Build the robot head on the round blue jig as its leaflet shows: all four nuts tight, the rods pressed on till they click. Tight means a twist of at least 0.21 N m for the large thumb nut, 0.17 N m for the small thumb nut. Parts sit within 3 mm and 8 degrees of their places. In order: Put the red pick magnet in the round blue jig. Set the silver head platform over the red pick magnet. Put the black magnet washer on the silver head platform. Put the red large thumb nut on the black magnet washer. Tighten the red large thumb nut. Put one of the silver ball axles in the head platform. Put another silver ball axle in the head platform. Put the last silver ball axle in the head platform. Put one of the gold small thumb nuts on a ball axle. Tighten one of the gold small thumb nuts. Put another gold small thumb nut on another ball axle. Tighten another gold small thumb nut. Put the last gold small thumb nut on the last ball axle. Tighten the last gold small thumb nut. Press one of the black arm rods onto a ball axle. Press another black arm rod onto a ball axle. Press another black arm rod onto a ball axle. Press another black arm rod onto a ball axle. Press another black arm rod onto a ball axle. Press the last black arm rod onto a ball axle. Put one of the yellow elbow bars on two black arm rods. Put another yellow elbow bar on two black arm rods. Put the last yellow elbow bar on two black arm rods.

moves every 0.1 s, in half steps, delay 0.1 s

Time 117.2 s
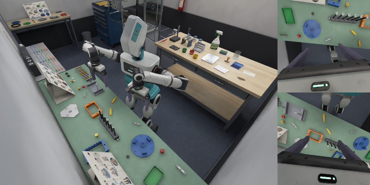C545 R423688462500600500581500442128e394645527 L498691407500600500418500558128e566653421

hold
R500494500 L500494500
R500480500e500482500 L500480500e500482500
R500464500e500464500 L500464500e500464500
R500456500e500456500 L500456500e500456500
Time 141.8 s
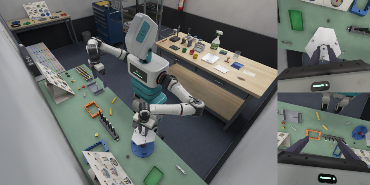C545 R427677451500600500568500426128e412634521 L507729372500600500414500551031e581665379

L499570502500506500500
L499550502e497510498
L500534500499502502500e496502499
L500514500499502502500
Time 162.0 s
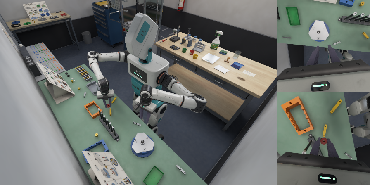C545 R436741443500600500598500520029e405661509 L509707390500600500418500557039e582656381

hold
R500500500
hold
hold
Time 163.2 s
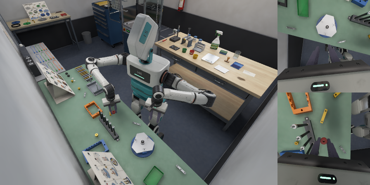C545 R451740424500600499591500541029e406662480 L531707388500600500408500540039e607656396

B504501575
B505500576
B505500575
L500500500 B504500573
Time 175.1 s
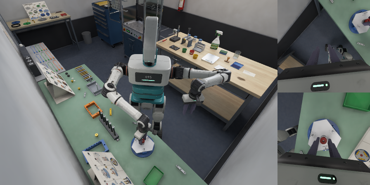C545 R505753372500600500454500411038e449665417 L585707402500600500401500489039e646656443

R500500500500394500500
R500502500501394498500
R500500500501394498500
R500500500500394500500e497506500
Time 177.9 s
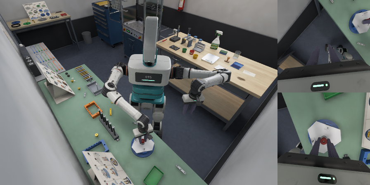C545 R506753372501600500401501484029e451661417 L585707402500600500401500489039e646656443

R497502500500610503500
R497502500500608503500
R496502502500608503500
R496502502500610503500
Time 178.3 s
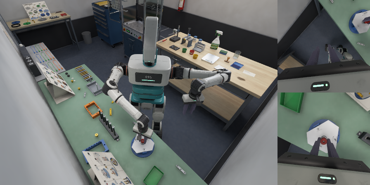C545 R506753372501600500421501562029e452658418 L585707402500600500401500489039e646656443

R497502500503610502500
R499502502503610502500
R499502502500608503500e524478505
R499502502502608501500
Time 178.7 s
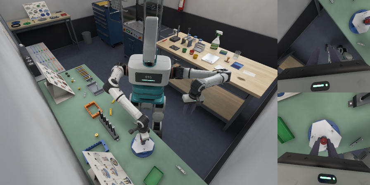C545 R506753372500600499503501600029e456654419 L585707402500600500401500489039e646656443

R499502502502602501500
R499502502502564501500
R499502502502522501500
hold
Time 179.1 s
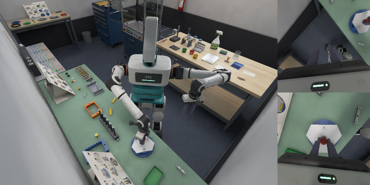C545 R506753372500600500549500587029e458652420 L585707402500600500401500489039e646656443

hold
R499502502502498501514
R499502502502490501510
R499502502500452500500
R499502502501414498500
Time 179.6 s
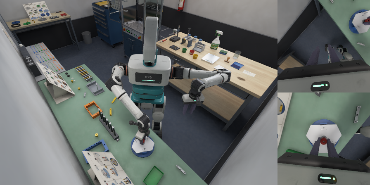C545 R506753372500600500543500590029e458652419 L585707402500600500401500489039e646656443

R500500500503396500500
R501498498500392500500
R501500498500390500500
R500500500500392500500
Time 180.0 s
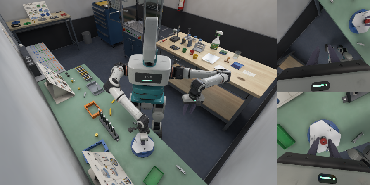C545 R506753372500600500467500594039e454657418 L585707402500600500401500489039e646656443

R501500498498392499500
R500500500500392500500
R500500500500392500500
R500500500500392500500e494510498
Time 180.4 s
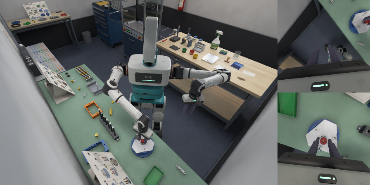C545 R505753372500600500408499540039e452661418 L585707402500600500401500489039e646656443

R500500500500392500500
R500500500501392498500
R500500500501392498500
R500500500500392500500
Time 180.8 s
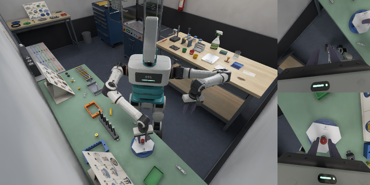C545 R506753372500600500413500451039e450664417 L585707402500600500401500489039e646656443

R500500500500392500500
R500500500500392500500
R500500500500392500500e494506501
R500502500501392498500
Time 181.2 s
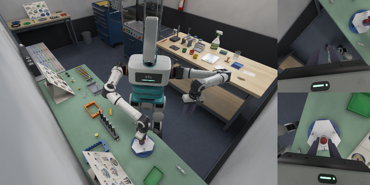C545 R505753372499600500476500403039e449666417 L585707402500600500401500489039e646656443

R501502498501392498500
R500500500500392500500
R500500500500392500500
R500500500500392500500
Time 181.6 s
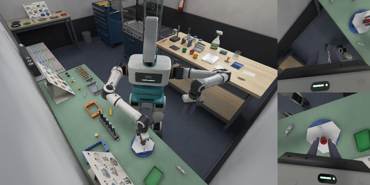C545 R506753372500600500546500411039e448669417 L585707402500600500401500489039e646656443

R500500500500392500500e497506500
R500500500500392500500
R500500500500392500500
R500500500500392500500
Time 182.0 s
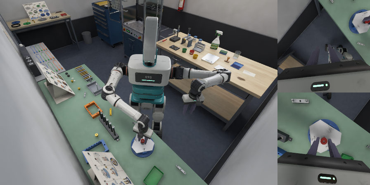C545 R506753372500600500596500473039e447671417 L585707402500600500401500489039e646656443

R500500500500392500500
R500500500500398500461e500500500
R500500500500436500500
R500500500500484500500
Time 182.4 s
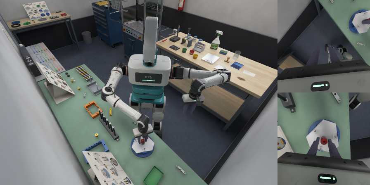C545 R505753372500600500588500547038e447671417 L585707402500600500401500489039e646656443

R500500500500542500500
R500500500500586500500
R500500500500606500500
R500500500500608500500
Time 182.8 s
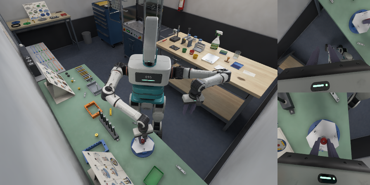C545 R506753372500600500600500499028e447671417 L585707402500600500401500489039e646656443

R498500499500608500500
R498500499500610500500
R498500499500610500500e504484501
R498502499500608500500
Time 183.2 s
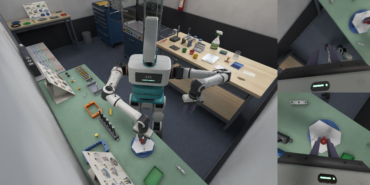C545 R506753372500600500574500433028e448669417 L585707402500600500401500489039e646656443

R498502499500608500500
R498502499499608502500
R498502499499610502500
R497502500499610502500
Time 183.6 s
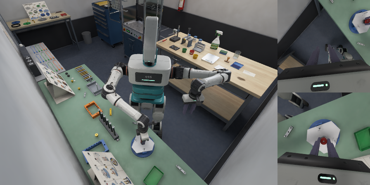C545 R506753372500600501502501400028e449667417 L585707402500600500401500489039e646656443

R497502500499608502500
R497502500500608503500e508482503
R497502500500608503500
R497502500500608503500
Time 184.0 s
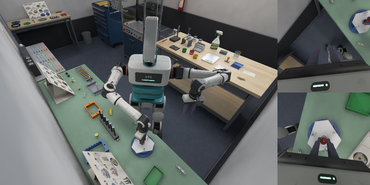C545 R506753372501600500428501431028e450664417 L585707402500600500401500489039e646656443

R497502500500610503500
R497502500500610503500
R497502500500608503500
R497502500500608503500
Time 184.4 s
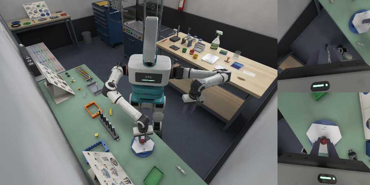C545 R506753372501600500401501516028e451661417 L585707402500600500401500489039e646656443

R497502500500608503500e515480503
R499502502500608503500
R499502502502608501500
R499502502502610501500
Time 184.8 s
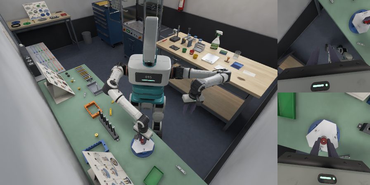C545 R506753372501600500445501583028e453658418 L585707402500600500401500489039e646656443

R499502502502610501500
R499502502502608501500
R499502502502608501500
R499502502502602501500
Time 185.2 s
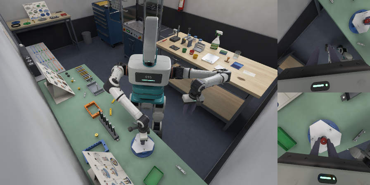C545 R506753372501600500514500599028e456654419 L585707402500600500401500489039e646656443

R499502502502562501500
R499502502502522501500
hold
hold
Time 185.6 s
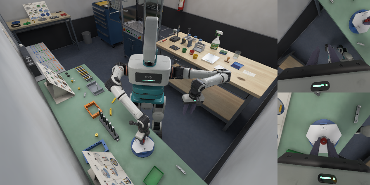C545 R506753372500600500550500587028e458653419 L585707402500600500401500489039e646656443

R499502502502498501514
R499502502502490501510
R499502502500452500500
R497502500500412500500
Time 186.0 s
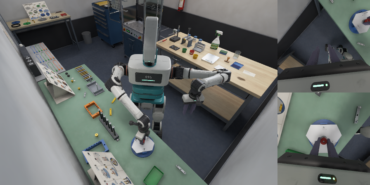C545 R506753372500600499537501593028e457653419 L585707402500600500401500489039e646656443

R498502499502394501500
R501498498503390500500
R503498500501390498500
R500500500498392499500
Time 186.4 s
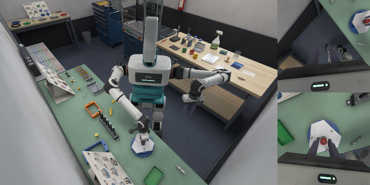C545 R505753372500600501457500590038e454658418 L585707402500600500401500489039e646656443

R502500501500392500500e494510498
R500500500500392500500
R501500498500392500500
R500502500500392500500
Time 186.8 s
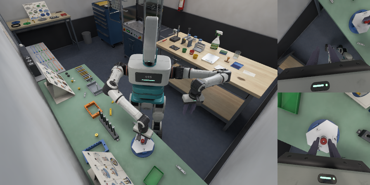C545 R506754372500600501405499531038e452661417 L585707402500600500401500489039e646656443

R500500500498392499500
R499500502501392498500
R500500500500392500500
R501500498500392500500
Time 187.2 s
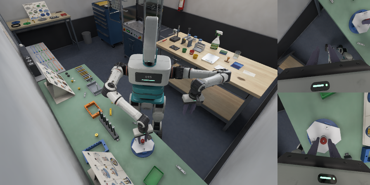C545 R505753372500600500413500451038e450664417 L585707402500600500401500489039e646656443

R500500500500392500500
R498500499501392498500e494506501
R500500500501392498500
R500500500500392500500
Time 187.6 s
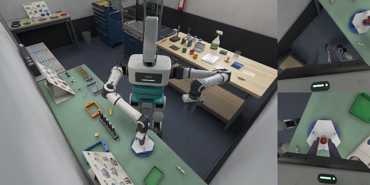C545 R505753372500600500476500403038e449666417 L585707402500600500401500489039e646656443

R502500501500392500500
R500500500500392500500
R500500500500392500500
R500500500500392500500
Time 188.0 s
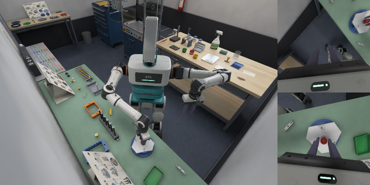C545 R506753372500600500563500422038e448669417 L585707402500600500401500489039e646656443

R500500500500392500500
R500500500500392500500
R500502500500392500500e500502500
R500500500500392500500
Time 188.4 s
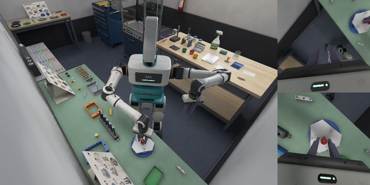C545 R505754372500600500598500483038e447671417 L585707402500600500401500489039e646656443

R500500500500392500500
R500500500500398500462
R500500500500436500500
R500500500500484500500
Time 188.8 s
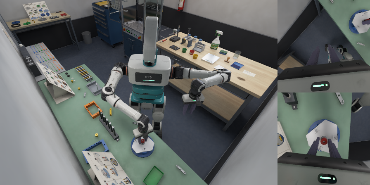C545 R505753372500600500587500549037e447672417 L585707402500600500401500489039e646656443

R500500500500542500500
R500500500500586500500
R500500500500606500500
R500500500500608500500e506488499
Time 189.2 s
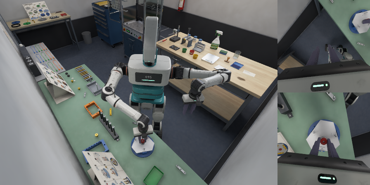C545 R506753372500600500600500499029e447671417 L585707402500600500401500489039e646656443

R498500499500608500500
R498500499500608500500
R498500499500610500500
R498500499500610500500
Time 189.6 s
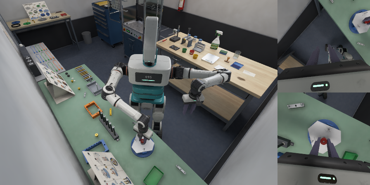C545 R506754372500600501567500426029e448669417 L585707402500600500401500489039e646656443

R498500499499608502500
R498500499499608502500e507484500
R498500499499608502500
R497500500499608502500
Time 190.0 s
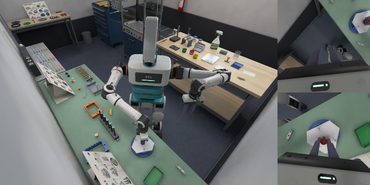C545 R506754372501600500492500400029e449667417 L585707402500600500401500489039e646656443

R497500500499608502500
R497500500502608501500
R497500500500608503500
R497500500500608503500
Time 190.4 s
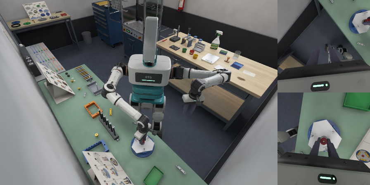C545 R506754372501600500422501438029e449665417 L585707402500600500401500489039e646656443

R497500500500608503500e510480503
R497500500500610503500
R497500500500610503500
R497500500500608503500
